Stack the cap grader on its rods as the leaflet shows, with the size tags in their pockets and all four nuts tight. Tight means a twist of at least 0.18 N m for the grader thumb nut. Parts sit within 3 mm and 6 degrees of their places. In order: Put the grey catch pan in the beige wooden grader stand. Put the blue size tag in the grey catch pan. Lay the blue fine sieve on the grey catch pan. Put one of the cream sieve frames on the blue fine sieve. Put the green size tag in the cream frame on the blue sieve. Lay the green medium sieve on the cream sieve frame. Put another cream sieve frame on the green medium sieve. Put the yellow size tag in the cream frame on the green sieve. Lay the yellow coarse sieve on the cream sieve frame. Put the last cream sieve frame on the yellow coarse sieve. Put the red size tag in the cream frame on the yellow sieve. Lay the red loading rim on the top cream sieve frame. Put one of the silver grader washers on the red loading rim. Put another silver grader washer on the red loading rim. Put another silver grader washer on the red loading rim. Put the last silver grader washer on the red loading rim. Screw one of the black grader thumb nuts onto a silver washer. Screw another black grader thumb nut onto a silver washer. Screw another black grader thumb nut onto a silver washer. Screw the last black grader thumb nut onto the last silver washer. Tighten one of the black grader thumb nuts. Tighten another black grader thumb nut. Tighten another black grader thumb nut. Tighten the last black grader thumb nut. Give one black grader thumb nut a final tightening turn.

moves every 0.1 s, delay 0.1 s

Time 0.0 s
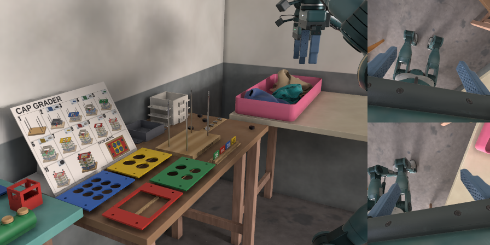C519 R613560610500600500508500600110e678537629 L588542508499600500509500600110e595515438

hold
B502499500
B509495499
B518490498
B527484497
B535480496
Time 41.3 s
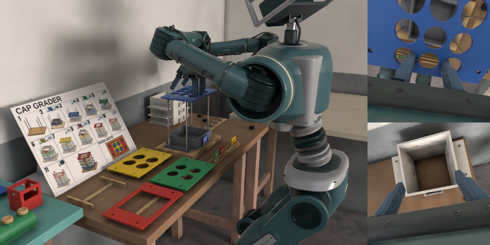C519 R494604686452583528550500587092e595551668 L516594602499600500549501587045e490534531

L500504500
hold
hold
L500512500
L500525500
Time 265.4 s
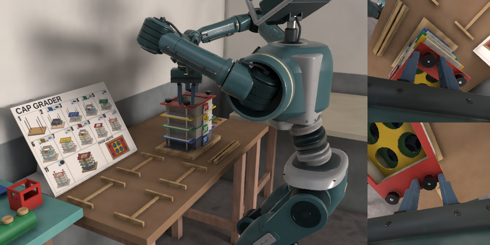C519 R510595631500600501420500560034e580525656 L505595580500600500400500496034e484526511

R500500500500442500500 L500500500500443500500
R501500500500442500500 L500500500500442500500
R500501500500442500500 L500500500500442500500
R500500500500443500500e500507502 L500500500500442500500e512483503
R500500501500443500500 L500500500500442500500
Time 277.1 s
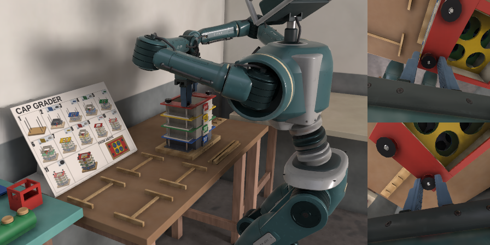C519 R509595631499600501409500460023e580532659 L504595582499600500528501596034e479537511

R501501499500552500514 L500499500501447500500
R501501499500534500511 L500499500501447500500e504488498
R500500500500510500500 L500500500500447500500
R500500500500481500500 L500500500500447500500
R500500500500460500500 L500500500500447500500
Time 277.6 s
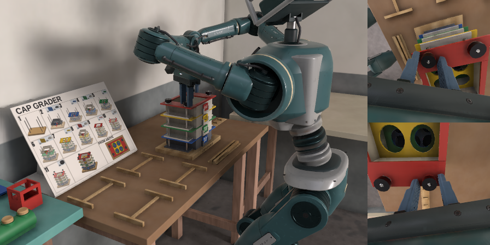C519 R510596632500600501403500524034e580529657 L504595581500600499430500571034e482531511

R500500500500449500500e500506503 L500500500500447500500e505487500
R500500500500447500500 L500500500500450500484
R500500500500447500500 L500500500500468500500
R500500500500447500500 L500500500500491500500
R499500500500447500500 L500500501500517500500
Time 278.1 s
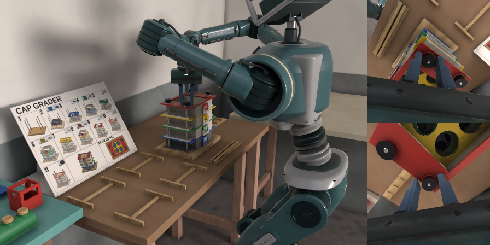C519 R510596631500600501416500446034e580532659 L505595580500600499400500505025e483527511

R499500500500447500500e499504501 L500500501500536500500
R500500500500448500500 L500500500500545500500
R500499500500448500500 L499500500500547500490
R500500500500447500500 L499500500500548500500e496509499
R500501501500450500500 L499500500500546500500
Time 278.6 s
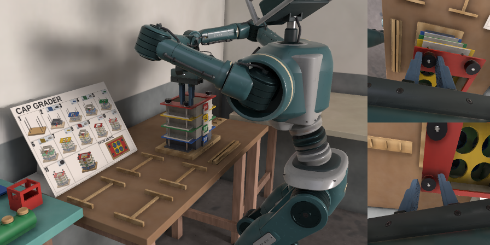C519 R510595631499600500496500400034e579536660 L504595581500600499419500558025e482531511

R500500500500468500500 L499500500500530500500
hold
R500500500
R500500500500500500483
hold
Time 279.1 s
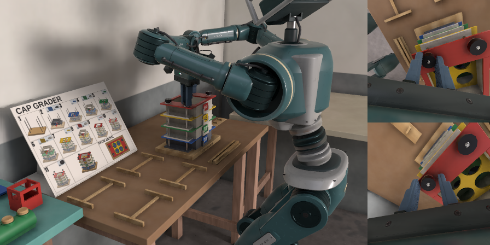C519 R510595631499600500542500409034e579538661 L504595581499600499451501587024e481534511

R500500500
hold
R500500500500503500500
R500500500500518500500
R500500500500534500490e500494498
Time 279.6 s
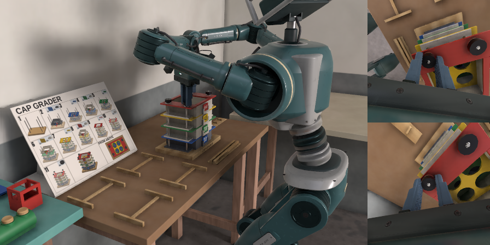C519 R510595631499600500541500409025e579538661 L504595581500600499451501587024e481534511

R500500499500543500500
R500500500500544500500
R500500500500544500500
R500501500500542500500
R500501500500528500500e500494498
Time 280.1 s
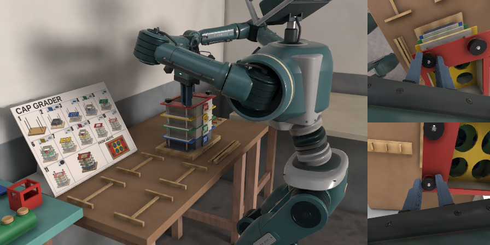C519 R510595631499600500466500406025e579535660 L504595581500600499451501587024e481534511

hold
hold
hold
R500500500500516500500 L500500501500516500500
R500500500500530500500 L500500501500530500500
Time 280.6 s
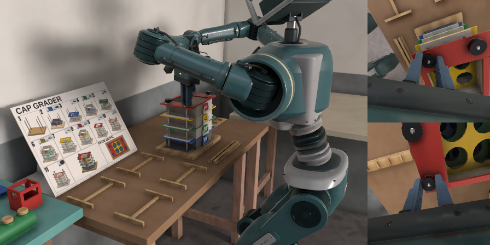C519 R510595631500600500449500414024e580533659 L504595581500600499452501588024e481534511

R500500500500524500500 L500500500500525500500
R500500501500511500500
hold
hold
R500500501500517500500 L500500500500519500500
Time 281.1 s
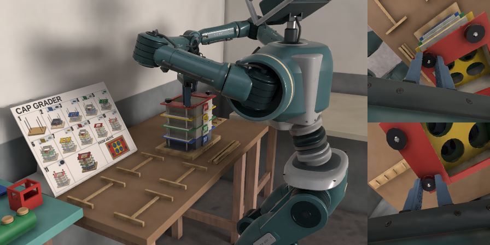C519 R510595631500600500427500431023e580533659 L504595581499600499477501597023e480535511

R500500501500531500500 L500500500500533500500e499503499
R500500501500526500500 L500500500500526500500
L500500500500511500500
hold
hold
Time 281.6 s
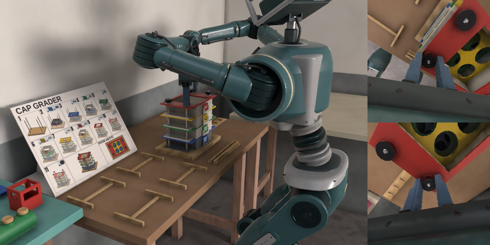C519 R510595631500600500411500455023e580532659 L504595582499600500508500600025e480536511

R500500501500518500500
R500500501500532500500e500493497
R501500501500526500500
hold
hold
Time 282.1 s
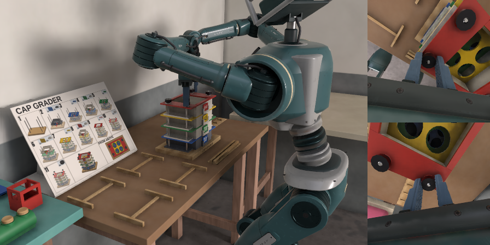C519 R510595631499600500402499482024e580530658 L504595582499600500508500600025e480536511

hold
R501500501500502499514 L500500500500500500515
R501500501500501499510 L500500500500500500509
hold
hold
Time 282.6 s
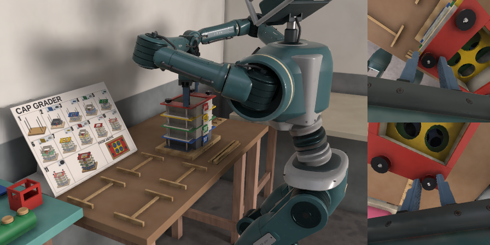C519 R510595632500600500401500484034e580530658 L504595582499600500508500600034e480536511

R500495499 L500495501
R501486499500498500500 L499485501
R508478495500488500500 L492477505500496500500
R520476488500471500500 L479476511500490500500
R530485483500457500500 L470485517500485500500
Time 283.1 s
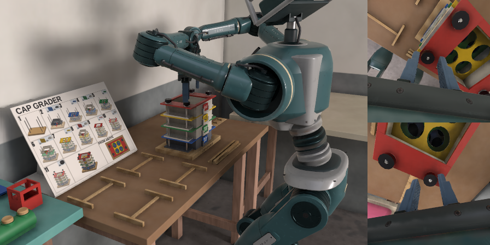C519 R511590631500600500402500478034e581529658 L503590582499600500506500600034e480534511

R536498480500451500500 L465499520500483500500
R532510482500457500500e518506508 L469511518500485500500
R522516488500471500500 L478517512500490500500
R511518494500484500500 L489519506500495501500
R504518497 L495518503
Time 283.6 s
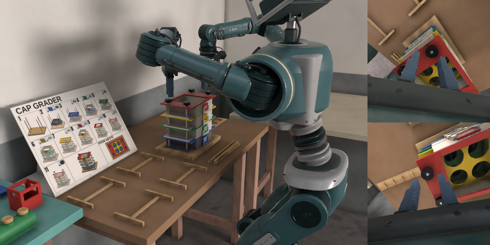C519 R527591621499600501443500418034e591532662 L487591591500600499480501598034e481537516

R501513499 L499513501
R500506500 L500507500
hold
hold
hold
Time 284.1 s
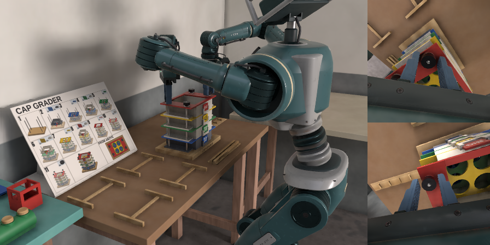C519 R527595621499600501446500416034e590533663 L487595591499600499480501598034e481539516

R500500500500500500485 L500499500500500500485
hold
hold
hold
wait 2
R500500500500512500492 L500500501500512500490
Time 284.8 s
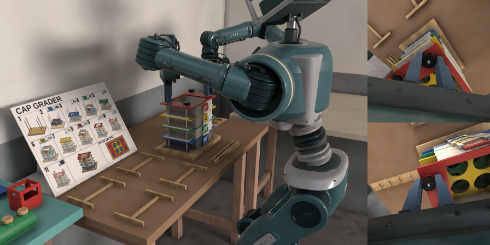C519 R527595621499600501446500416025e590533663 L487595591499600499480501598025e481539516

R500500500500533500500 L500500501500533500500
R500500500499549500500e500492497 L500500500500549500500e499504499
R500500501499555500500 L500500500501556500500
R500500501500556500500 L501500500500556500500
R501500501500556499500 L501501500500556500500
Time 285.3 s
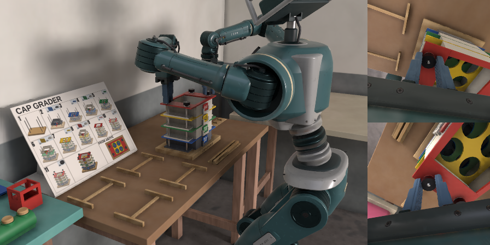C519 R527595621499600500402499480024e591530662 L487595592499600500556500583025e480541516

R501500500500556499500e500490496 L501501500500557500500
R501500500500556499500 L500501500500556500500
R501500500500544500500 L500500500500544500500
R501500500500523500490 L500500500500523500500
R501500500500507500490
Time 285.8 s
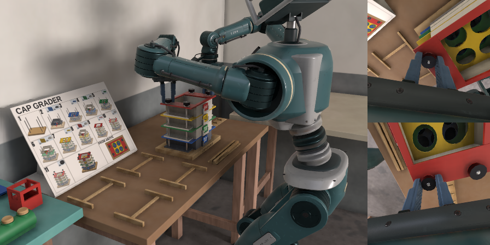C519 R527595622500600501416499555025e591527660 L488595592500600501598500520025e479544516

R501500499500501499490
hold
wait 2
R501500499500500500514 L500500500499501500515
R501500499500500500509 L500500500499501500509
L500500500500501500500
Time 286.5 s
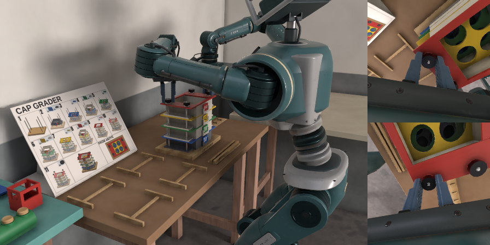C519 R527596622500600501418499557027e591526660 L488595592499600501598500518028e479544516

hold
R501494501 L501494499
R503484502 L502484496500499500500
R511479508500498500525 L505479486500497500525e499486487
R524482517500495500500 L510483470500495500500e495487472
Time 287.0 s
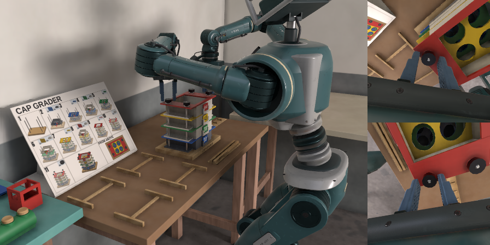C519 R528593622500600501418500557034e592526660 L488592591500600500598500518034e480543516

R535486525500493500525 L515489458500493500526e493491462
R539487528500493500500 L516490453500492500500e494493458
R540488528500493499500 L516490452500491500500
R539488527500493499500 L515491452499491500500
R534490524500494499500 L515491452499491499500
